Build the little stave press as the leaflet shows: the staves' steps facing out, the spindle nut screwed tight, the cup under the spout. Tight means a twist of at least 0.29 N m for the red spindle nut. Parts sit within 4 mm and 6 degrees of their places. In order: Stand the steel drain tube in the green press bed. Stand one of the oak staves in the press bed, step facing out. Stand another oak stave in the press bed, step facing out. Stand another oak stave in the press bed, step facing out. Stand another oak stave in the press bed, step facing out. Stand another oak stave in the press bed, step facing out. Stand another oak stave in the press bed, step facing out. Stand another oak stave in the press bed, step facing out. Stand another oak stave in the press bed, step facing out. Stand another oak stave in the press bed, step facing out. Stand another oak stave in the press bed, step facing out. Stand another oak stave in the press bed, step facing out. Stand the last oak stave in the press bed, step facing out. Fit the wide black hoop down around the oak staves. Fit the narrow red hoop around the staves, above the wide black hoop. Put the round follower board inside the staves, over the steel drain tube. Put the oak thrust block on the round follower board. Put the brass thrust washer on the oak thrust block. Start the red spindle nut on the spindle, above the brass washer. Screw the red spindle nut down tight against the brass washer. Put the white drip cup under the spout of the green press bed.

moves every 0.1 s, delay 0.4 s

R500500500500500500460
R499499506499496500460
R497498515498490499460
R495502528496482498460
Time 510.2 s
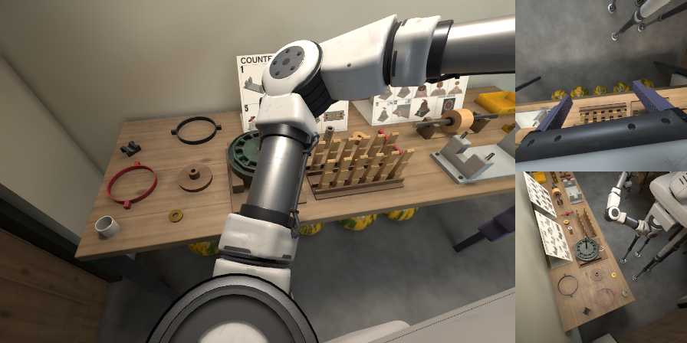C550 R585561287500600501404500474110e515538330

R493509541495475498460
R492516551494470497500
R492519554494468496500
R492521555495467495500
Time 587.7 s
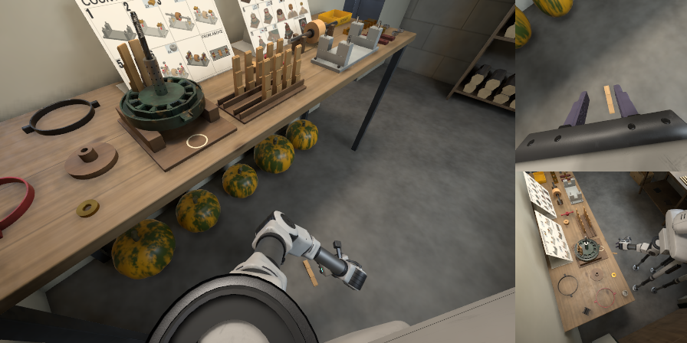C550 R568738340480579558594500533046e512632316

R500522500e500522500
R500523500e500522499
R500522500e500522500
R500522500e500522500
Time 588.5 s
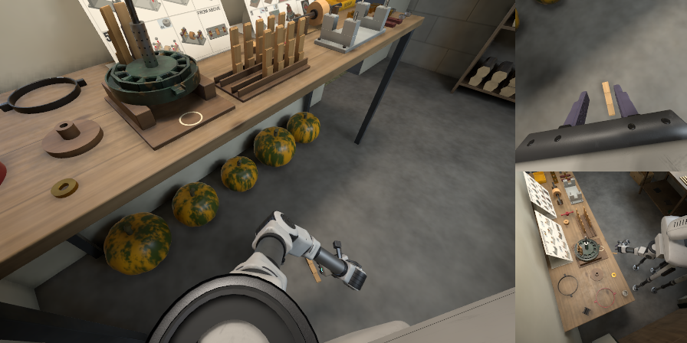C550 R568738340480579558594500533046e512633316

R500522500e500521500
R500521500e500521500
R500520500e499520501
R500522500e500522500
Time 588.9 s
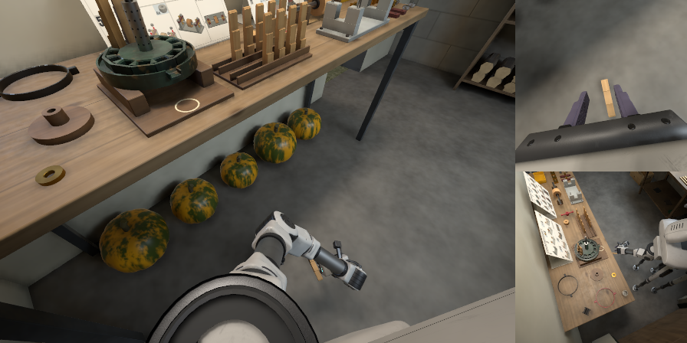C550 R568738340480579558594500533046e512632316

R500522500e499522500
R500522499e500522500
R500522500e500522500
R500522500e500522500
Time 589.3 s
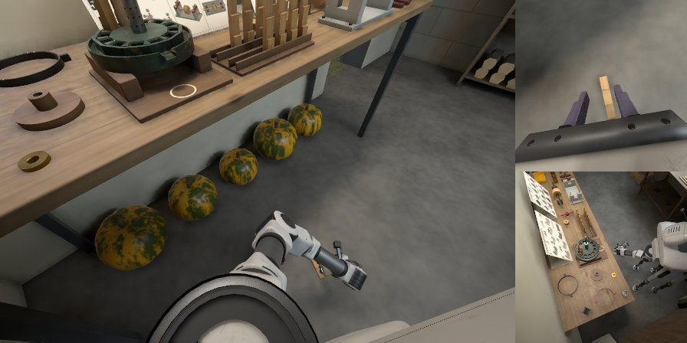C550 R568738340480579558594500533046e512633316

R500520500e499521501
R500517500e498519503
R500514500e498516503
R500510500e499512502
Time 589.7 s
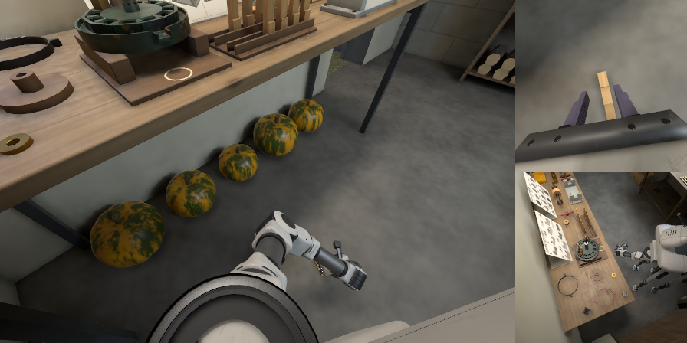C550 R568738340480579558594500533046e512632316

R500507500e500507500
Re500503499
hold
hold
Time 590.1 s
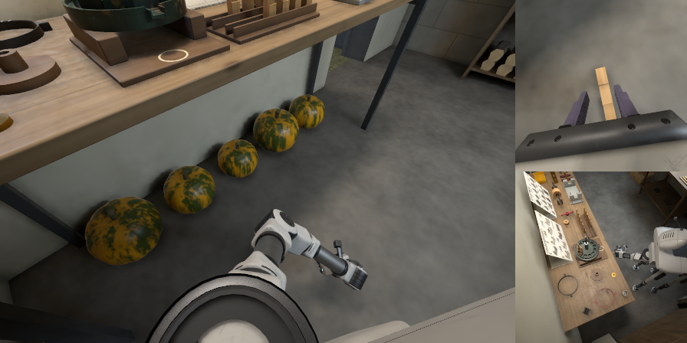C550 R568736340480579558594500533046e512632317

hold
R500506504
R500512508
R500516510
R500517508
